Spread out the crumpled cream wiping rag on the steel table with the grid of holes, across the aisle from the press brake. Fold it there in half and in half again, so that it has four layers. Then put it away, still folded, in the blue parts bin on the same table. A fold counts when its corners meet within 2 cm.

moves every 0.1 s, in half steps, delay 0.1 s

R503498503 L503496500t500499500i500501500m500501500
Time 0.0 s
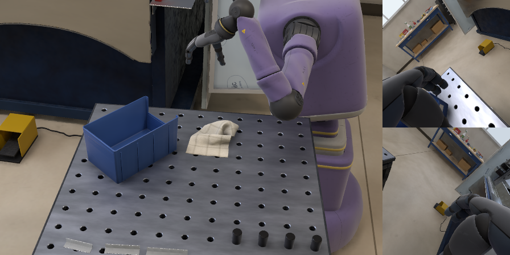C537 R529691695499600500401500517083t517489604i526592607m507592607e543667764 L514700597500600499598500483083t517511604i526408607m507408607e572708554

L510498478500492500500t500489501i500512500m500512500
L522498442500478500500e513532503
L530498420500470500500t500485501i500511500m500511500e526534499
L533496415500468500500t500487500i500511500m500511500e536522496
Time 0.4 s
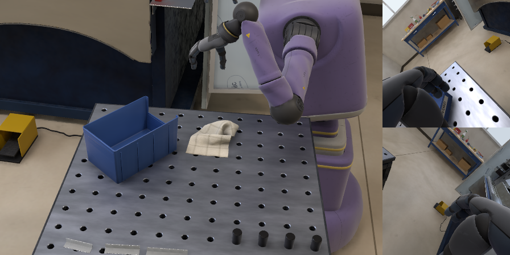C537 R529691695500600500401500517083t517489604i526592607m507592607e543667764 L517700589500600500600500494067t517501605i526419607m507419607e573713555

R503496500 L530496415500468500500t500487500i500512500m500512500e546510493
L530496415498468501500t500488500i500512500m500512500e553502492
L532496413498466501500t500489500i500512500m500512500e552498493
L530496415499466498500t500490500i500512500m500512500e549494493
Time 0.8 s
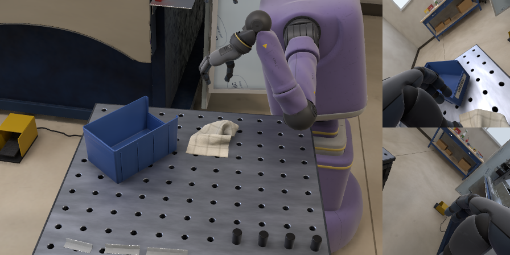C537 R530691695500600500401500517083t517489604i526592607m507592607e543667764 L523700569500600500598500518038t517486606i526432607m507432607e582716553

L522496439499476498500t500492500i500506500m500506500e533496496
R503498503 L512496474t500498500i500505500m500505500
Lt500497500
Lt500495498i500506498m500504499
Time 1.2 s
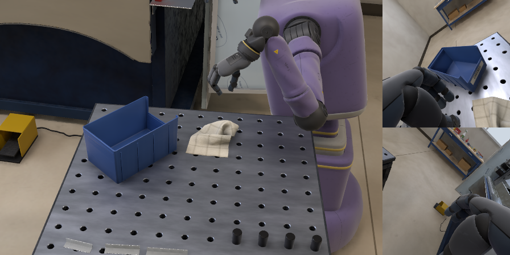C537 R530691695500600500401500517083t517489604i526592607m507592607e543667764 L527700558500600500595500532021t517478606i526441607m507441607e590716553

Lt500500499i500501500m500501500
Lt500500501
L503496503t500501501
L504494505
hold
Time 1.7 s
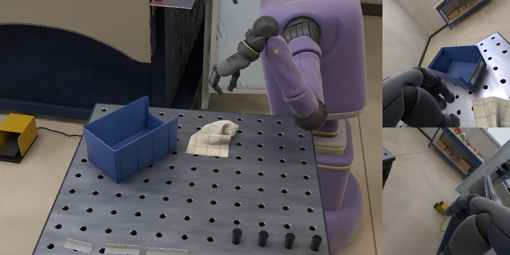C537 R529691695500600500401500517083t517489604i526592607m507592607e543667764 L527700558500600500595500532018t517477606i526443607m507443607e590716553

L503494503
hold
hold
L492538496501484502500t500499500i500501500m500501500e533510501
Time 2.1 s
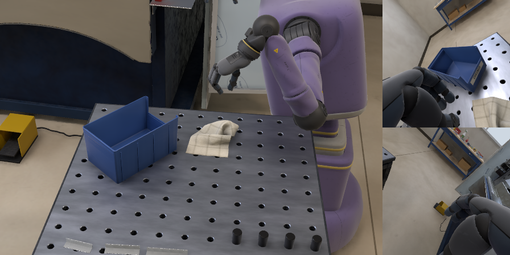C537 R529691695500600500401500517083t517489604i526592607m507592607e543667764 L527700559500600500595500532018t517476606i526443607m507443607e589716553

L482580491501470502500t500495499i500504499m500502499e561518504
L481596490500466500500t500499500i500501500m500501500e556522508
L480592488500464500500t500494499i500504499m500502500e536520509
L478594490501464502500t500501500i500501500m500501500e528518508
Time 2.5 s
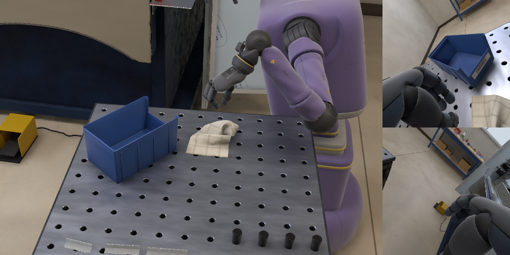C537 R530691695500600500401500517083t517489604i526592607m507592607e543667764 L524714557500600500588500548013t517474605i526445606m507445606e599719554

L481594490501466502500
L482588491500468500500i500499500m500499500
L486580493500474500500
L493570495500484500500
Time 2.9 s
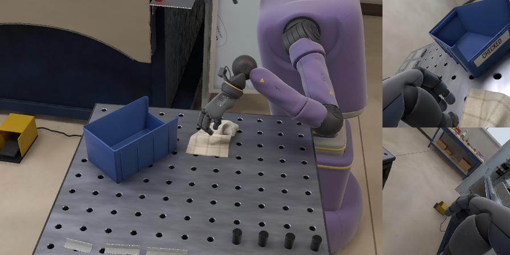C537 R529691695500600500401500517083t517489604i526592607m507592607e543667764 L519735554500600500572500569013t517474605i526446606m507446606e603723555

L499558498
L501542502
L501528502
L501514502
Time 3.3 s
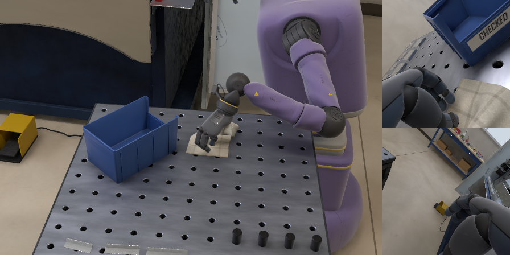C537 R530691695500600500401500517083t517489604i526592607m507592607e543667764 L518748554500600500567500574014t517475605i526445606m507445606e606725557

hold
hold
hold
L503498500
L503500500
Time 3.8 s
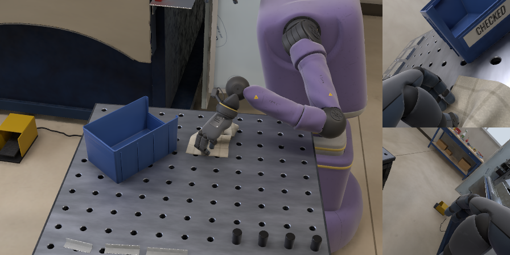C537 R530691695500600500401500517083t517489604i526592607m507592607e543667764 L518751554500600500568500574014t517475605i526445606m507445606e606726557

hold
hold
L501500502
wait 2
L504502502t500498500i500501500
L504504502t501494499i500503499m500501500
Lt501491497i500506498m500503499
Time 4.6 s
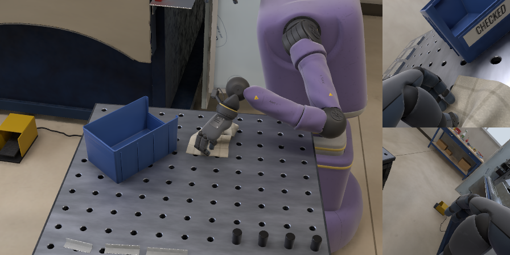C537 R530691695500600500401500517083t517489604i526592607m507592607e543667764 L518751553500600500568500574012t517474605i526446606m507446606e607726557

Lt501493498
Lt500497499i500503499
Lt500501501i500500501m500498502
Lt499503501i500499501
L502502496501500502500t499504501i500498501
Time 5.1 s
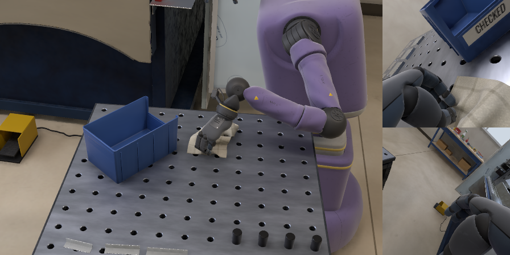C537 R529691695500600500401500517083t517489604i526592607m507592607e543667764 L518751553500600500568500574002t518467603i526450604m507450604e607726557

L502502475
L504500455t500502501i500498501
L505500446t500502501
L505500444i500498501
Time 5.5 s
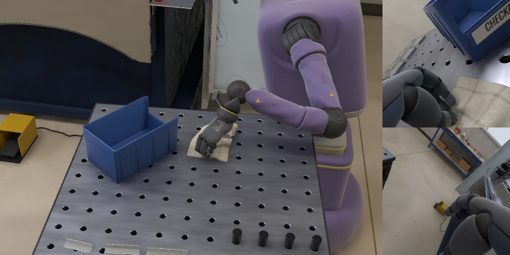C537 R530691695500600500401500517083t517489604i526592607m507592607e543667764 L518751548500600500568500574005t517470604i526450605m507450605e608727558

L504502442
L502502443
L502502443
L502502443
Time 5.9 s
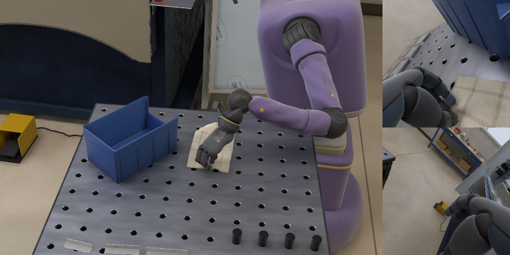C537 R530691695500600500401500517083t517489604i526592607m507592607e543667764 L519751536500600501568500574007t517472605i526449606m507449606e608727558

L501500445
L499500443
L498500442498500501500
L498500444e485484492
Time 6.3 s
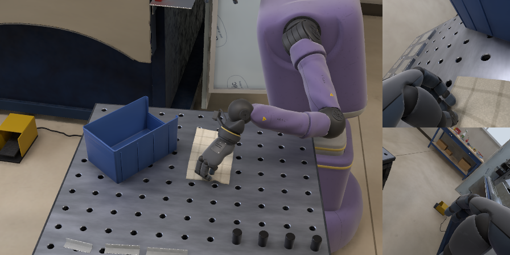C537 R530691695500600500401500517083t517489604i526592607m507592607e543667764 L518751524500600501568499574007t517472605i526449606m507449606e605726557

L496500446
L494500443
L492500444
L492500444
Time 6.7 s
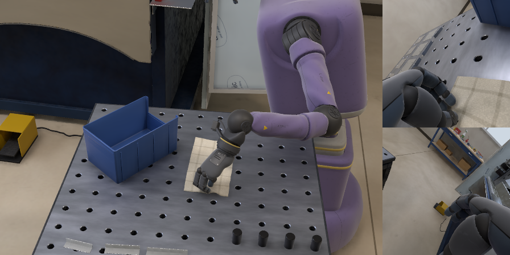C537 R530691695500600500401500517083t517489604i526592607m507592607e543667764 L517751512500600500568500574007t517472605i526449606m507449606e602723555

L491498445
L493498451
L497498471
hold
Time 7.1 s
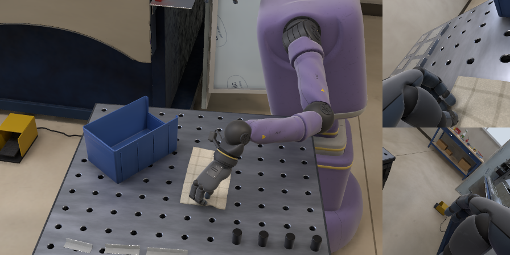C537 R529691695500600500401500517083t517489604i526592607m507592607e543667764 L515752500500600501568500574008t517472605i526449606m507449606e595719553

hold
L504472505
L506448510500498500500t500503501i500496501m500496501
L514442532503490500500t500511501i500489501m500489501
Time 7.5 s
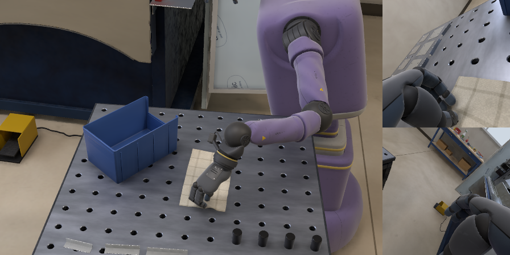C537 R529691695500600500401500517083t517489604i526592607m507592607e543667764 L515750499500600500568500574008t517472605i526448606m507448606e594718553

L528450555506480498500t500518500i500482500m500483500e521500500
L538458573509472495500t500517500i500484500m500484500
L541464586510468494500
L543466592510468494500
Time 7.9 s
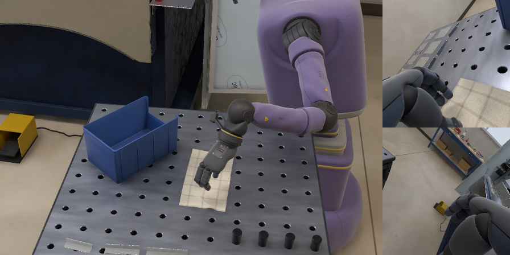C537 R530691695500600500401500517083t517489604i526592607m507592607e543667764 L520739509501600504557496582039t517487606i526432607m507432607e599719554

L545466590510468494500
L546466589512468493500e512490498
L545468588512468493500e515470493
L537470578510472494500e514464491
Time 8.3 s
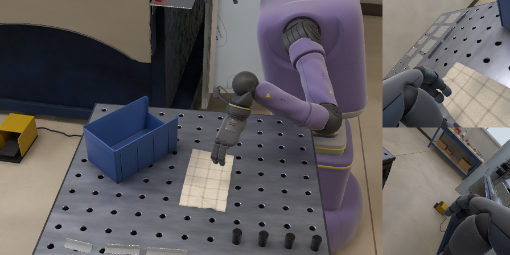C537 R529691695500600500401500517083t517489604i526592607m507592607e543667764 L529732529502599512535488593048t517492606i526428607m507428607e603721554

L531474568509476495500e511458491
L528478558509480495500e515446490
L518486537506488498500e510462494
hold
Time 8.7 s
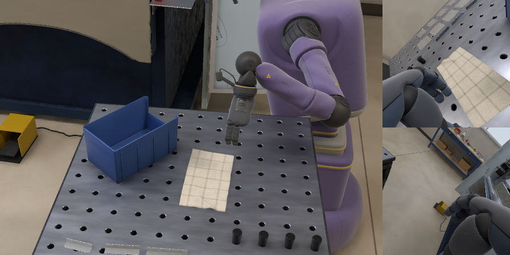C537 R530691695500600500401500517083t517489604i526592607m507592607e543667764 L536727544502598518516481597049t517492606i526428607m507428607e607712553

hold
L503498500502500499500
hold
L497500497497500500500
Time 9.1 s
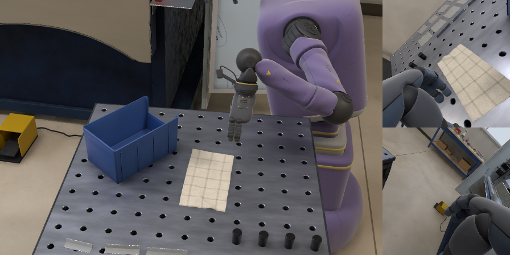C537 R529691695500600500401500517083t517489604i526592607m507592607e543667764 L536726546502598520514480597049t517492606i526428607m507428607e607710553

L474518472491500502500
L452536446486500502500
L443546433481500503500
L442546431480500504500e463496497
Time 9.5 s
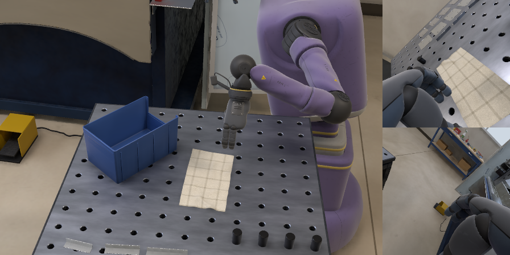C537 R530691695500600500401500517083t517489604i526592607m507592607e543667764 L531731539502599514514486598049t517492606i526428607m507428607e605709552

L449548439483500504500e462506498
L459548451485500504500e467506499
L477548470490500503500e482504500
L493548488
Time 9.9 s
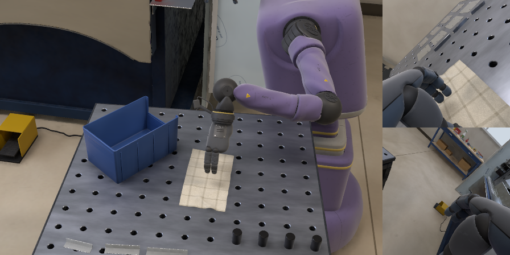C537 R529691695500600500401500517083t517489604i526592607m507592607e543667764 L519742525501600502515498599049t517492606i526428607m507428607e598709551

L499540498
L501530502
L503514500
L504510502i500499500m500499500
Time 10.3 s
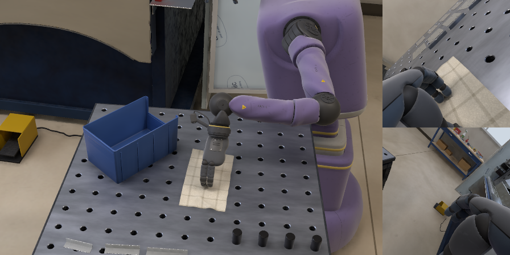C537 R530691695500600500401500517083t517489604i526592607m507592607e543667764 L518751524500600500515500599049t517492606i526428607m507428607e598710551

hold
hold
L504506502t500496499i500505500m500505500
L504502502
Lt500495500
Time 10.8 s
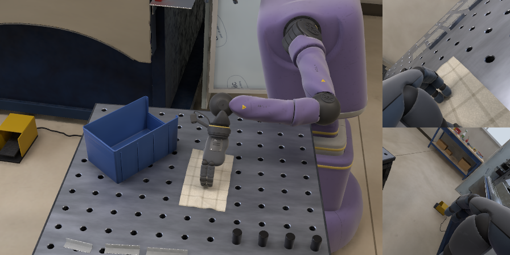C537 R529691695500600500401500517083t517489604i526592607m507592607e543667764 L518751524500600499515501599046t517491606i526430606m507430606e598710552

L504500502t500495500i500505500m500505500
hold
Lt500496500i500504500m500504500
Lt500496500i500504500m500504500
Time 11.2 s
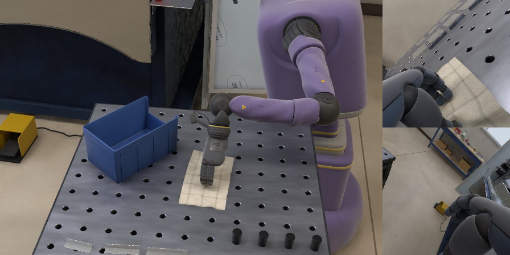C537 R529691695500600500401500517083t517489604i526592607m507592607e543667764 L518751524500600499515501599035t517486605i526435606m507435606e598710552

L504498502i500504500m500504500
Lt500496500i500504500m500504500
Lt500496500i500504500m500504500
Lt500496500i500504500m500504500
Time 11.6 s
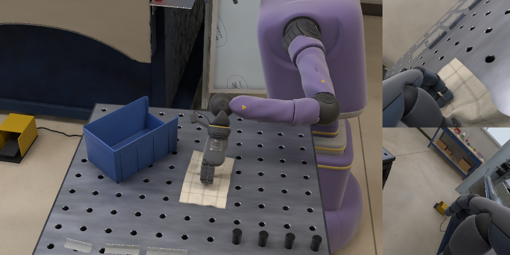C537 R529691695500600500401500517083t517489604i526592607m507592607e543667764 L518751524500600500515500599027t517482605i526440606m507440606e598710552

Lt500496500i500504501m500504501
Lt500496500i500504501m500504501
Lt500496500i500504500m500504500
Lt500496500i500505500m500505500
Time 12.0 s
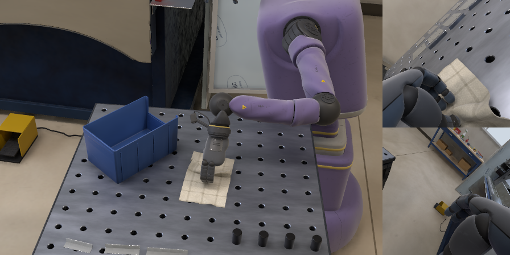C537 R530691695500600500401500517083t517489604i526592607m507592607e543667764 L518751524500600500515500599018t517478606i526445607m507445607e598710552

Lt500496500i500505500m500505500
Lt500496500i500504500m500504500
Lt499495500i500504500m500504500
Lt499495500i500504500m500504500
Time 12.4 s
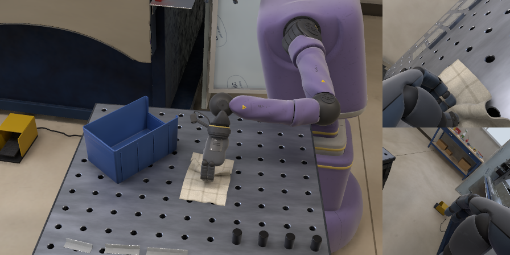C537 R530691695500600500401500517083t517489604i526592607m507592607e543667764 L518751524500600500515500599008t517473606i526450606m507450606e598710552

Lt500495500i500504500m500504500
Lt500495500i500504500m500504500
Lt500495500i500504500m500504500
Lt500494500i500504500m500504500
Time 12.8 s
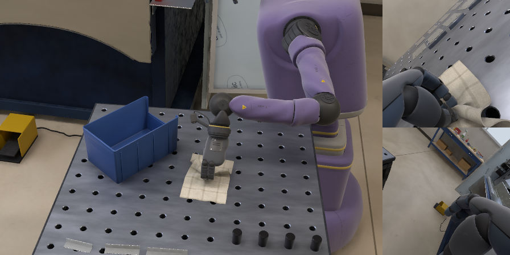C537 R530691695500600500401500517083t517489604i526592607m507592607e543667764 L518751524500600500515500599000t517469606i526455606m507455606e598710552

Lt500493499i500505500m500505500
Li500503499m500502499
Lt501489496i500506497m500504498
L504500502
L504486502
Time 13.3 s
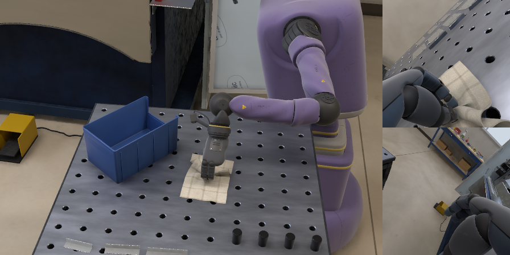C537 R530691695500600500401500517083t517489604i526592607m507592607e543667764 L518751524500600500515500599000t517468607i526456607m507456607e598710552

L504468502
L503452503t501490497
L503448503
L501444502506500498500
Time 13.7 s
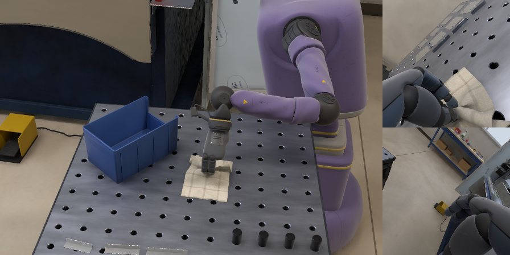C537 R530691695500600500401500517083t517489604i526592607m507592607e543667764 L518744524500600500515500599000t517468606i526456607m507456607e598710552

L502440499513500497500i500505498
L502436499516500497500
L503434500519502497500
L501452502514502498500
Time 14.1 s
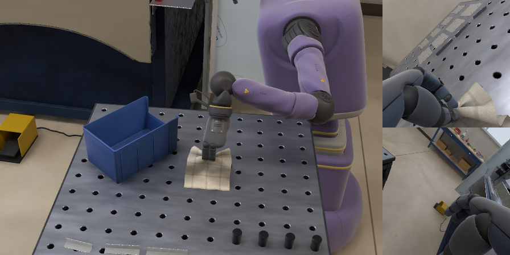C537 R529691695500600500401500517083t517489604i526592607m507592607e543667764 L518732524502599510514490598000t517468606i526456607m507456607e594709551

L501478502507500499500
hold
hold
hold
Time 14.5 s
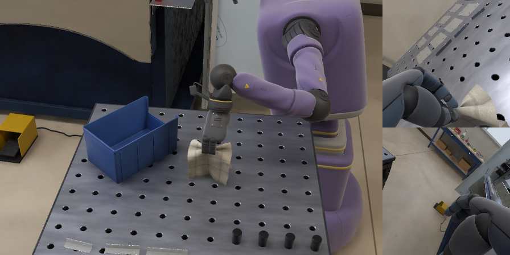C537 R529691695500600500401500517083t517489604i526592607m507592607e543667764 L518727524503599515515484598000t517468606i526456607m507456607e591707551

hold
L503498500
L504498499
hold
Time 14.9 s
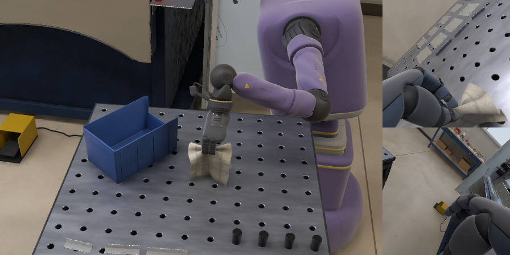C537 R529691695500600500401500517083t517489604i526592607m507592607e543667764 L518728524503599515515485598000t517468606i526456607m507456607e591707551

L503496500
hold
hold
hold
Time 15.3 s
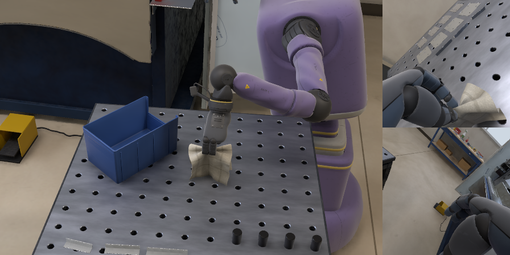C537 R529691695500600500401500517083t517489604i526592607m507592607e543667764 L518728523503599515515485598000t517468606i526456607m507456607e591707551

hold
hold
hold
hold
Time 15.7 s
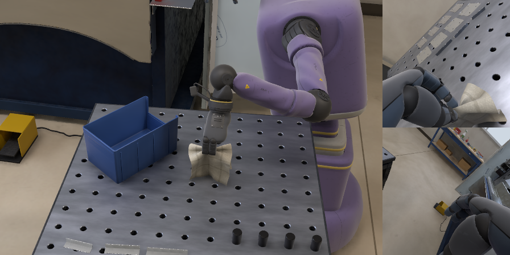C537 R529691695500600500401500517083t517489604i526592607m507592607e543667764 L518728523503599515515485598000t517468606i526456607m507456607e591707551

hold
L498506476504500499500
L492518450508500501500e482480497
L490530441508500501500
L492538444507500499500
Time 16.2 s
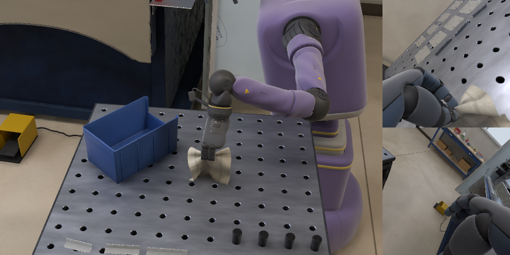C537 R529691695500600500401500517083t517489604i526592607m507592607e543667764 L517730518503598519514481597000t517468606i526456607m507456607e590705551

L495542447506500500500
L493542448506500500500
L493540448
L493536451
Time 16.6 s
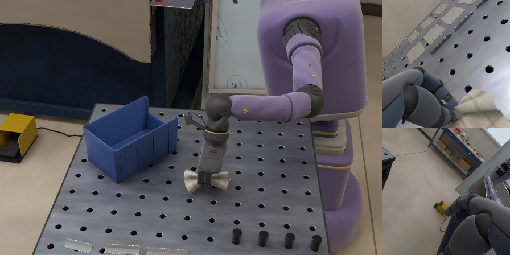C537 R530691695500600500401500517083t517489604i526592607m507592607e543667764 L515740506504597524515475596000t517468606i526456607m507456607e585703551

L494534453498498501500
L495530457
L498516476
L502502493
